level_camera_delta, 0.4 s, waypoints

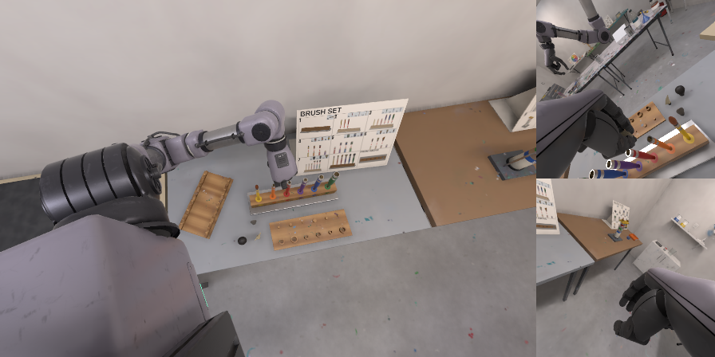R 388 565 -214, 0 100 1, 90 0 44, 24, tips 15 27 124, 22 66 125, 5 66 125, -11 40 66, -27 38 60. L 34 663 264, 9 99 5, -25 -3 97, 2, tips 15 -37 124, 21 -54 125, 5 -54 125, -12 -43 56, -28 -40 51. Base. Head 64 68. Camera 1684, 0 93 37, 100 0 0

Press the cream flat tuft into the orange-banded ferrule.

R500500501500500500501t500498500i500500500m500501500r500500500l500500499 L482520500499514500498t502485495i499509497m500507497r500500500l500500500 B500500500
